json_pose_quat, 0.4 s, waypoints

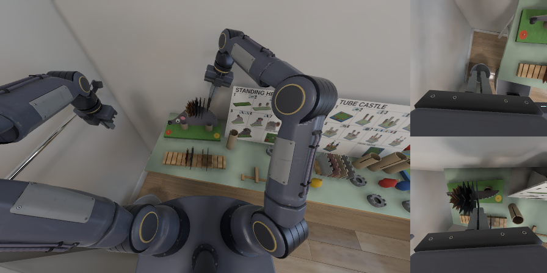R 572 -32 276, 3 26 -97, -8 -96 -26, 2. L 415 400 240, 16 12 -98, -8 -99 -14, 7. Base. Head 0 54. Camera 45 1 682, 58 0 -82, 0 -100 0
{"right": {"position": [0.572, -0.032, 0.276], "rotation": [0.130, -0.991, 0.042, -0.007], "gripper": 0.002}, "left": {"position": [0.415, 0.400, 0.240], "rotation": [0.065, -0.994, 0.047, -0.077], "gripper": 0.007}, "base": [0.000, 0.000, 0.000], "head": [-0.002, 0.951]}

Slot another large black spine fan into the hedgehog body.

{"right": {"position": [0.575, -0.029, 0.269], "rotation": [0.130, -0.991, 0.042, -0.008], "gripper": 0.000}, "left": {"gripper": 0.009}, "head": [-0.003, 0.950]}
